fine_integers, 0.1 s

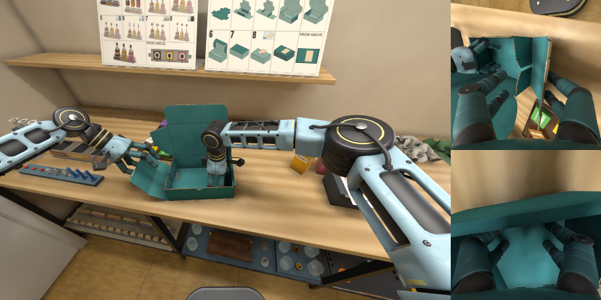R 476 28 17, 0 0 -100, -99 11 0, 58, tips 19 -37 131, 19 37 131, -19 37 131, -19 -37 131. L 471 264 110, 3 -61 -79, -4 79 -61, 58, tips 18 37 131, 19 -37 131, -19 -37 131, -19 37 131. Base. Head 0 43. Camera 131 1 498, 73 0 -68, 0 -100 0
47635,2774,1728,-20906,23435,5,5778,1872,-3692,13121,1857,3706,13116,-1857,3734,13126,-1857,-3698,13125,47089,26356,11016,-746,29580,-10049,5801,1847,3724,13090,1857,-3697,13123,-1857,-3709,13104,-1857,3745,13113,0,0,0,-19,7501

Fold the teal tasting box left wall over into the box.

47702,2794,435,-20889,23497,1,5946,1772,-3692,13121,1857,3847,13212,-1857,3331,13186,-1857,-3872,13132,47545,21145,13958,-731,29587,-10161,5745,1847,3596,13099,1857,-3752,13125,-1857,-3747,13130,-1857,3625,13155,-1,5,4,-28,7503
